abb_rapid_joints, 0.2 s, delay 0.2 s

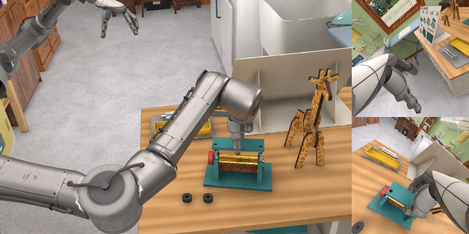R joints 73 44 -49 78 94 -72 -25, 760 -137 133, 0 0 -100, 37 93 0, 40, tips 14 23 134, 26 79 135, 7 79 135, -11 47 60. L joints 15 82 22 130 82 -96 40, 490 464 266, 0 0 -100, -100 0 0, 104, tips 9 10 133, 25 -112 135, 6 -113 135, -11 -113 131. Torso joints 643. Camera 510 -903 758, 10 83 -55, 98 -17 -8
T_ROB_R: MoveAbsJ [73.1,44.1,-49.2,77.7,94.3,-71.7,-24.6], vmax, fine, tool0;
T_ROB_R: g_MoveTo 39.7;
T_ROB_R: Set_thumb [14.0,22.7,133.9];
T_ROB_R: Set_index [25.6,78.5,135.4];
T_ROB_R: Set_middle [7.1,78.8,135.2];
T_ROB_R: Set_ring [-10.7,47.0,60.2];
T_ROB_L: MoveAbsJ [14.9,81.6,22.3,129.7,81.9,-95.7,39.9], vmax, fine, tool0;
T_ROB_L: g_MoveTo 103.7;
T_ROB_L: Set_thumb [8.8,9.9,133.1];
T_ROB_L: Set_index [24.9,-112.5,134.8];
T_ROB_L: Set_middle [6.5,-112.6,135.3];
T_ROB_L: Set_ring [-11.4,-113.3,131.3];
Set_torso [643.2];

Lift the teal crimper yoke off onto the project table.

T_ROB_R: MoveAbsJ [73.7,44.1,-49.0,77.3,94.6,-72.3,-24.6], vmax, fine, tool0;
T_ROB_R: g_MoveTo 25.2;
T_ROB_R: Set_thumb [15.0,42.7,128.9];
T_ROB_R: Set_index [24.5,68.8,133.5];
T_ROB_R: Set_middle [6.6,69.0,132.4];
T_ROB_R: Set_ring [-10.7,47.1,60.2];
